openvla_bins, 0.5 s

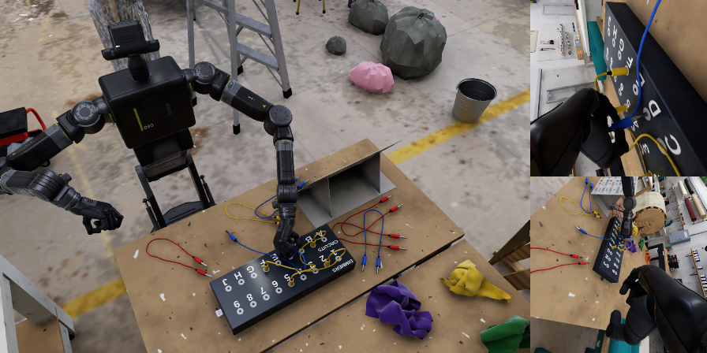R -487 173 1212, 12 89 43, 97 -20 13, 17, tips 17 25 106, 17 69 107, 6 43 74, -10 40 66, -21 39 60. L 106 281 1398, 56 81 13, 72 -57 39, 3, tips 18 -34 106, 18 -58 108, 6 -45 63, -10 -43 56, -22 -42 51. Base. Camera 1365, -3 -64 -77

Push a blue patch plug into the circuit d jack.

128 128 128 128 128 128 45 128 128 128 128 128 128 128 128 128 128 128 128 128 128 128 125 127 130 128 128 128 0 128 128 128 129 129 127 128 128 128 128 128 128 128 128 128 128 128 128
